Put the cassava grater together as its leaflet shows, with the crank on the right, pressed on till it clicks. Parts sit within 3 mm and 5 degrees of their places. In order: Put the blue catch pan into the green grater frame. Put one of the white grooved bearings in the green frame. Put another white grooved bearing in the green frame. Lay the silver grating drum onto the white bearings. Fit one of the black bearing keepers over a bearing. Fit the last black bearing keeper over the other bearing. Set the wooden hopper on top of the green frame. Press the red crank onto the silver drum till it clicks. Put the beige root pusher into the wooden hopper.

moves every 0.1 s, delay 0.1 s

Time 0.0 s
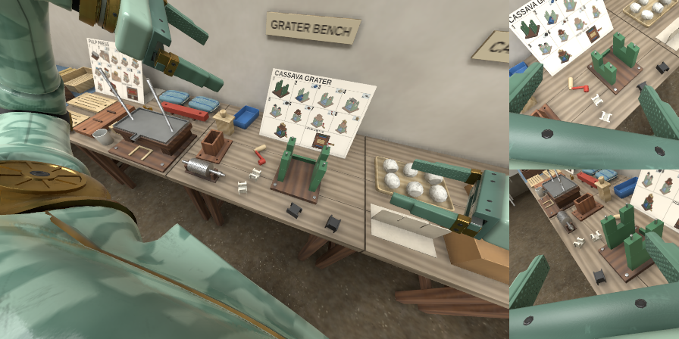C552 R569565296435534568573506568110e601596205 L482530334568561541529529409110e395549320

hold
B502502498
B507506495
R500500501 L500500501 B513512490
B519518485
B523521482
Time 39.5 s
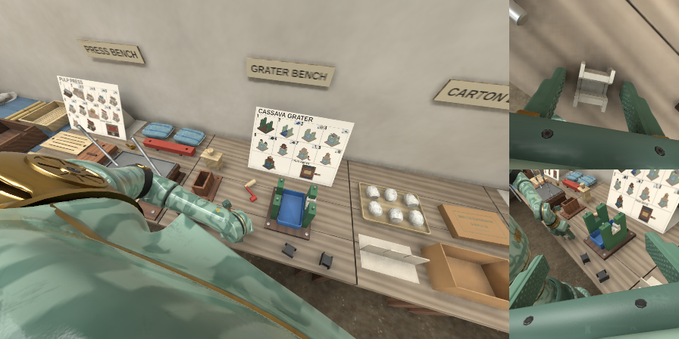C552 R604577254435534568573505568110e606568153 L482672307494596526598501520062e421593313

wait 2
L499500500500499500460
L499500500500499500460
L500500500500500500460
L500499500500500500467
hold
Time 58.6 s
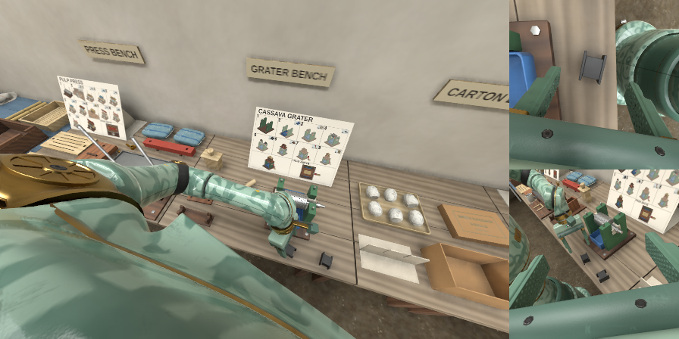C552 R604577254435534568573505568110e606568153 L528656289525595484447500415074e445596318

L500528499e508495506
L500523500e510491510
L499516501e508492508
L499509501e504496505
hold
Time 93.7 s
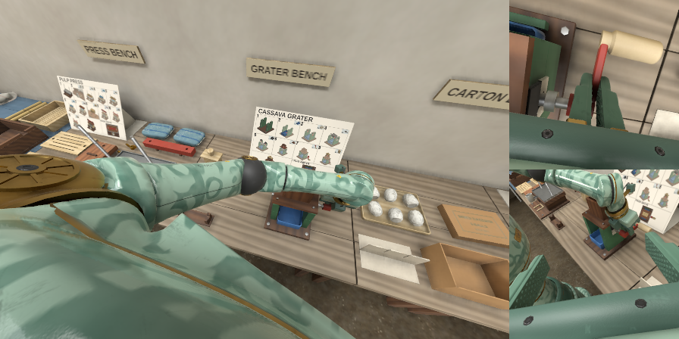C552 R604577254435534568573505568110e606568153 L570648326507595530596501473007e495582310

L494500502
L495500501
L495500501
L494500501
L494500502
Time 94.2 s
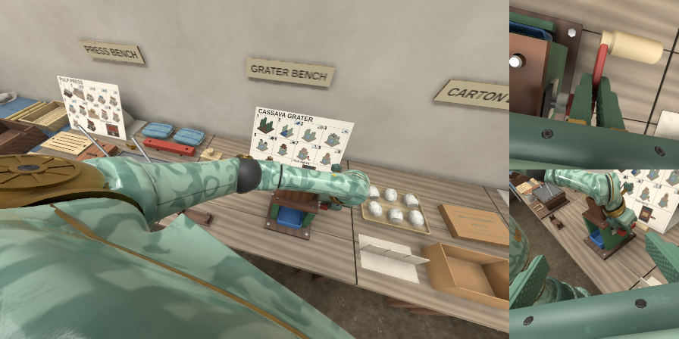C552 R604577254435534568573505568110e606568153 L567648326507595530596501473007e492583312

L495500501
L497500501
L500500500
L502500500
L504500499
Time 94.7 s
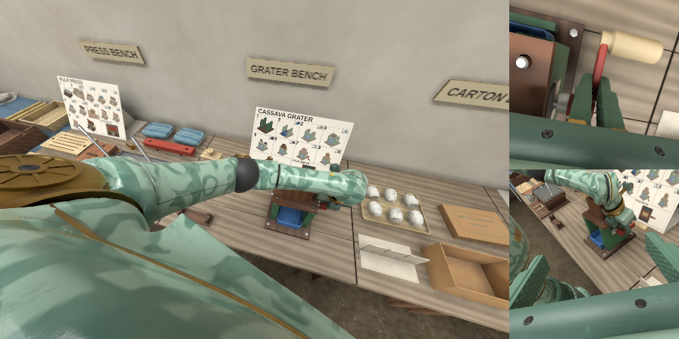C552 R604577254435534568573505568110e606568153 L567648327508595530596501473007e491584313

L504500499501500500500
hold
hold
hold
L500501500500500500527
hold
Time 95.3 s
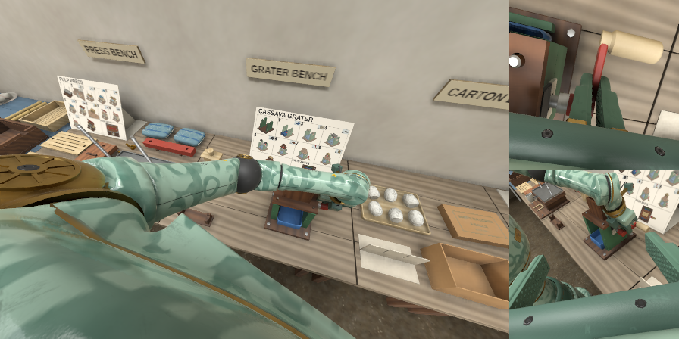C552 R604577254435534568573505568110e606568153 L568648326508595530596501473007e492583312

hold
hold
L500498500
L503489499
L506477498
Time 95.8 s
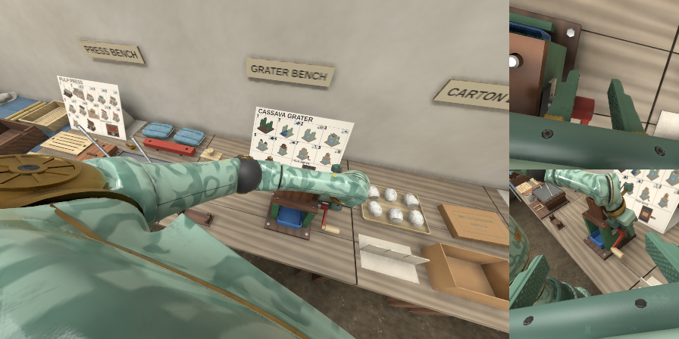C552 R604577254435534568573505568110e606568153 L568648326508595530596501473034e492583312

L512465499
L515458503
L506456513
L491458523501501500500
L475466529
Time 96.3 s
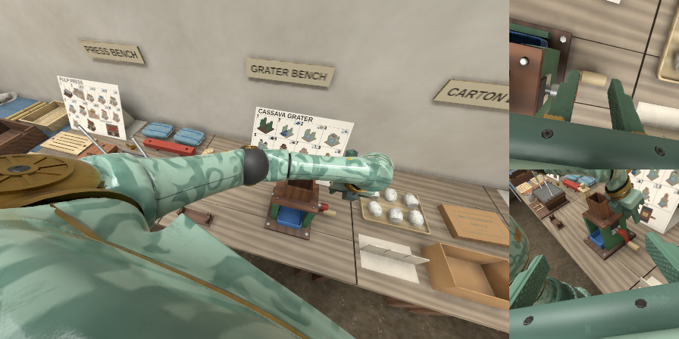C552 R604577254435534568573505568110e606568153 L573630328508595530596501473034e496576315

L463475531
L456484529
L452491527500501501500
L449497525501501501500
L448500524
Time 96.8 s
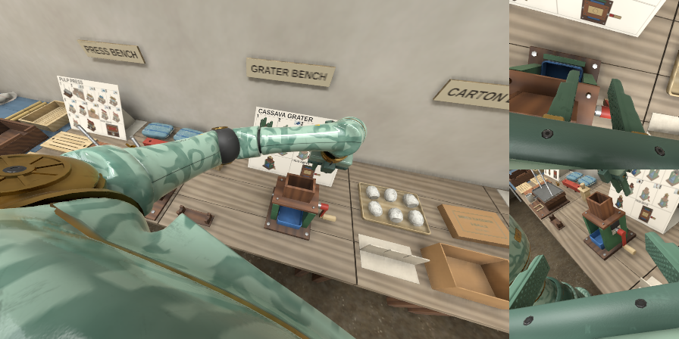C552 R604577254435534568573505568110e606568153 L554617344509595531596501471034e477574329

L448502523500501500500
L448504522
L447505521
L448506520500501501500
L448506520501501500500
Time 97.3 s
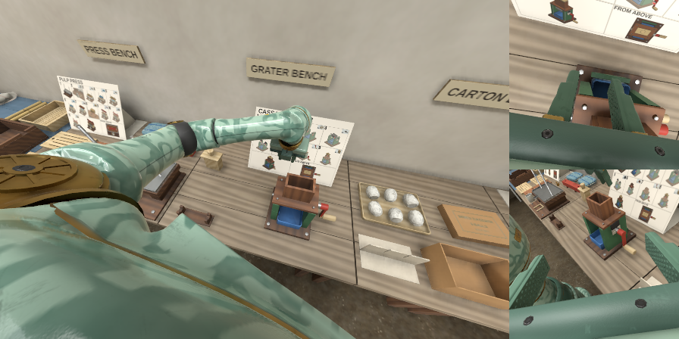C552 R604577254435534568573505568110e606568153 L526618356510594532595501469034e449574334

L448507520
L449507521
L449507521500501501500
L449508521
L449508521501501500500
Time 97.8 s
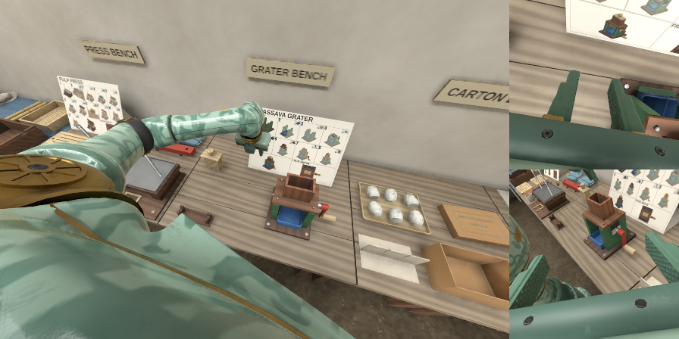C552 R604577254435534568573505568110e606568153 L498622367510594532595501468034e423570331

L449508522
L450508522
L451509523501501500500
L452510524
L452512524
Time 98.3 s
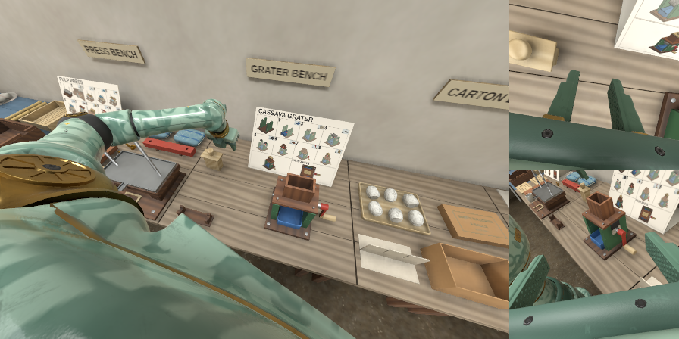C552 R604577254435534568573505568110e606568153 L471627379511594533594501467034e404562324

L454512524501501499500
L462511522
L472509517
L485505510
hold
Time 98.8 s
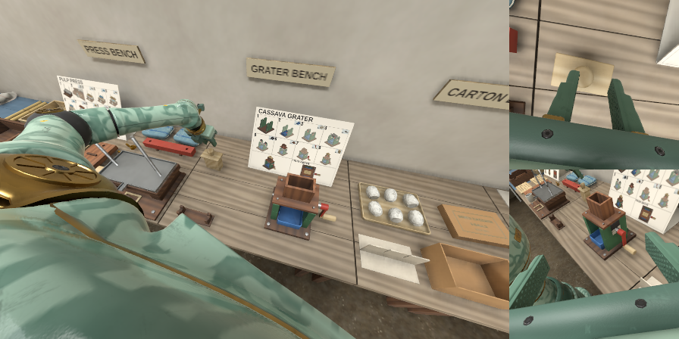C552 R604577254435534568573505568110e606568153 L449633391512594533594500465034e398558321

L500500500
L500500499
hold
hold
L500510500500500501528
L501521500
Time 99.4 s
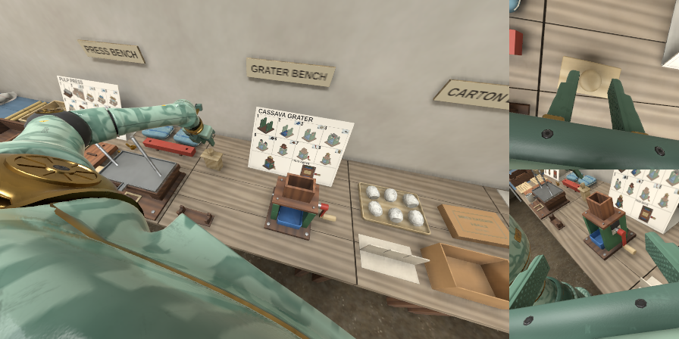C552 R604577254435534568573505568110e606568153 L448634392512594533594500466034e398558321

L501528500
L500529500
L500524500
L500517500
L500508500
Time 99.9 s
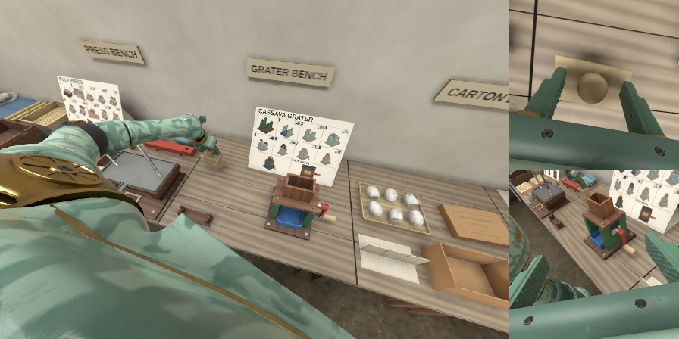C552 R604577254435534568573505568110e606568153 L449648392511594533594501465062e403565321

L499502500
hold
hold
L500499500500500500460
L500499500500500500460
L500499500500500500460
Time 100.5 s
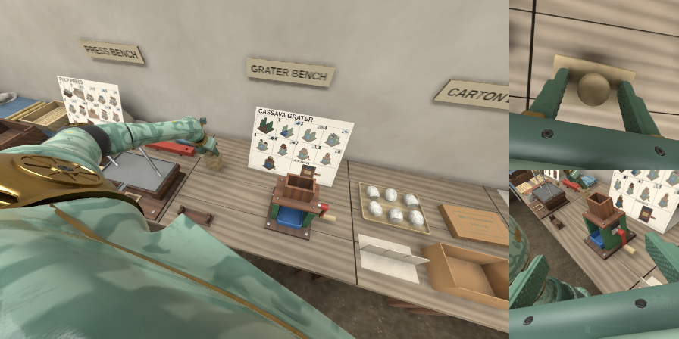C552 R604577254435534568573505568110e606568153 L448649392511594533594501465041e403567321

hold
L501498499
L503489495
L506478490501499499500
L513470479
